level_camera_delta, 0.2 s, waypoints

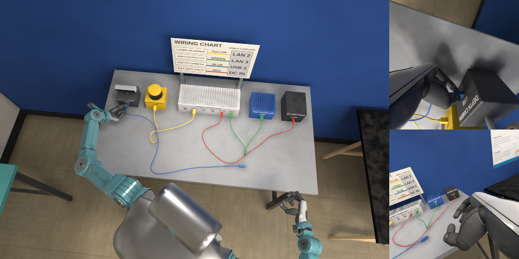R 405 1252 217, -60 50 62, 70 -4 72, 8, tips 18 30 106, 18 64 108, 7 43 74. L -382 1389 746, 63 13 76, -7 -97 22, 0, tips 12 -40 123, 16 -59 126, 7 -45 63. Base. Camera 1434, 1 92 40, 100 -1 0

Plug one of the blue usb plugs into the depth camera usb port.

R500500501500500500501t500500500i500500500m500500500 L502499501507495494500t508470485i508536480m500500500 B500500500
